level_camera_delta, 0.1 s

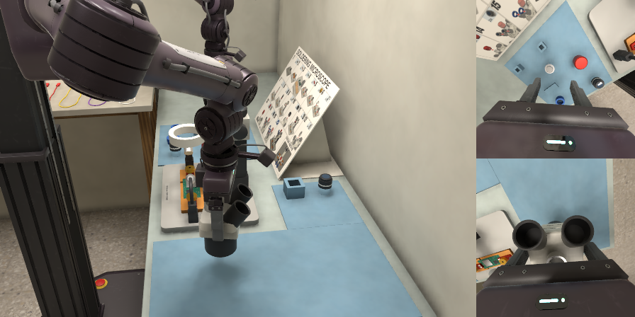R -36 521 689, 0 100 -1, -10 -1 -99, 96. L -70 501 1284, 0 100 1, -61 0 -80, 60. Base. Camera 655, 0 49 87, 100 1 0

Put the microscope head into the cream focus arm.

R509472515501483500479 L500500500500500500500 B500500500
